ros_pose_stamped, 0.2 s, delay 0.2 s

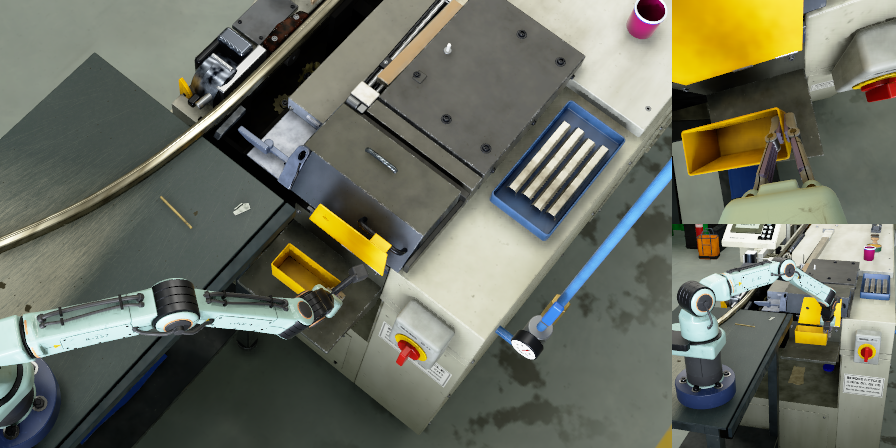R 505 -285 118, 50 4 -87, 2 -100 -4, 2. Camera -87 -580 1992, 34 19 -92, 63 -77 8
pose: {position: {x: 0.5048, y: -0.2852, z: 0.1178}, orientation: {x: -0.966, y: -0.005, z: -0.259, w: 0.021}}
gripper: {position: 0.0020}

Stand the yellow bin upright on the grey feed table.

pose: {position: {x: 0.4957, y: -0.2856, z: 0.1448}, orientation: {x: -0.966, y: -0.005, z: -0.259, w: 0.022}}
gripper: {position: 0.0000}
